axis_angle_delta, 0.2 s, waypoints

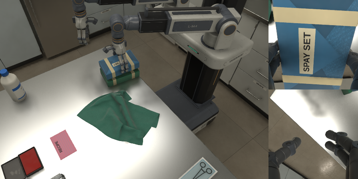R 617 -247 1033, 0 0 -100, 65 76 0, 45, tips 0 -32 146, 12 30 147, -12 30 147. L 531 -38 969, 0 0 -100, -14 -99 0, 109, tips 0 65 146, 12 -61 148, -12 -61 148. Camera 963 734 1810, -36 -53 -77, -82 57 0

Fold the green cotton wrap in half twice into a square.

right position: 0.0 0.0 0.0; gripper: 4.5; thumb: 0.0 0.0 0.0; index: 0.0 0.0 0.0; middle: 0.0 0.0 0.0
left position: 0.0 0.3 0.2; rotation: -0.59 -0.34 0.73 0.4; gripper: 9.3; thumb: 0.0 -1.3 0.2; index: 0.0 1.3 0.1; middle: 0.0 1.5 0.2
